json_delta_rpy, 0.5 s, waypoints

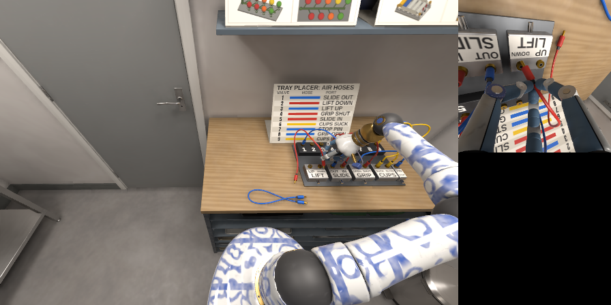R 516 -263 115, 20 37 -91, 38 82 42, 6, tips 0 -11 144, 10 4 148, -10 4 148. Base. Head 0 50. Camera 17 151 736, 64 0 -77, 0 -100 0

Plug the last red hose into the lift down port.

{"arm": {"position": {"x": 0.1, "y": 0.0, "z": -0.2}, "rotation": {"roll": 0.1, "pitch": 0.1, "yaw": 0.0}, "grip": 0.00, "thumb": {"thumb_x": 0.0, "thumb_y": 6.7, "thumb_z": 0.0}, "index": {"index_x": -14.4, "index_y": -6.9, "index_z": -5.9}, "middle": {"middle_x": 14.3, "middle_y": -6.1, "middle_z": -5.9}}, "base": {"forward": 0.1, "left": 0.1, "turn_left": 0.0}}
